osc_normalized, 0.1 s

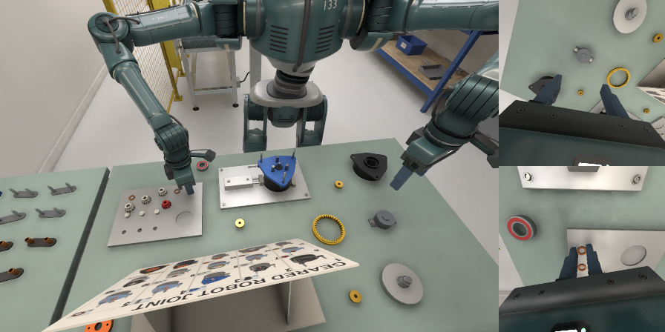R 423 -327 24, 0 0 -100, 92 40 0, 17. L 489 234 186, -1 1 -100, 50 -86 -1, 73. Base. Camera 825 -118 605, -65 -3 -76, -4 100 -1

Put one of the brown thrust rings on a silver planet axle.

[-0.004, 0.017, 0.056, 0.000, 0.000, 0.000, 0.80, 0.000, 0.000, 0.000, 0.000, 0.000, 0.000, -0.33, 0.000, 0.000, 0.000]
